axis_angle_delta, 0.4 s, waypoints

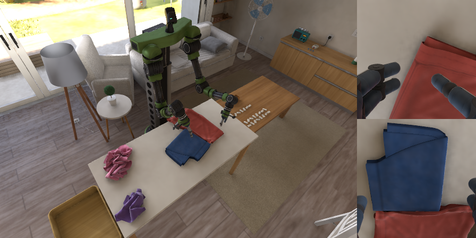R 497 -348 1023, 0 1 -100, -98 -19 0, 126, tips 0 -75 146, 12 74 146, -12 74 147. L 618 56 892, 0 0 -100, 18 -98 0, 40, tips 0 28 145, 12 -29 146, -12 -28 147. Base. Camera 1020 -1048 2140, -42 51 -75, 73 68 5

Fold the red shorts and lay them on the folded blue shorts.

right position: 0.0 0.0 0.0; thumb: 0.0 0.0 0.0; index: 0.0 0.0 0.0; middle: 0.0 0.0 -0.1
left position: 1.4 -1.4 -4.3; rotation: -0.02 0.00 -1.00 16.3; gripper: 4.0; thumb: 0.0 0.1 0.0; index: 0.0 0.1 0.0; middle: 0.0 0.1 0.0
